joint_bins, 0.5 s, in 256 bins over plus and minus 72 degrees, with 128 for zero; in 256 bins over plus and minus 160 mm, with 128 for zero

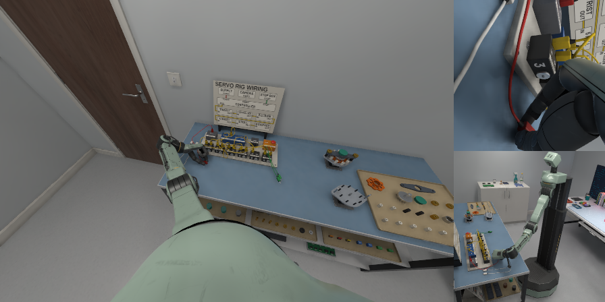R joints -22 46 40 -53 -102 49, 678 52 18, -46 -49 -74, 70 -71 3, 1, tips 20 41 148, 22 69 151, 8 53 86, -13 49 76. Torso joints 621. Base. Head -8 50. Camera 106 -10 778, 64 -9 -76, -13 -99 0

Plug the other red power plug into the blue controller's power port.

128 128 128 128 128 128 0 130 144 121 131 111 119 128 128 122 128 129 123 128 128 128 128 128 128
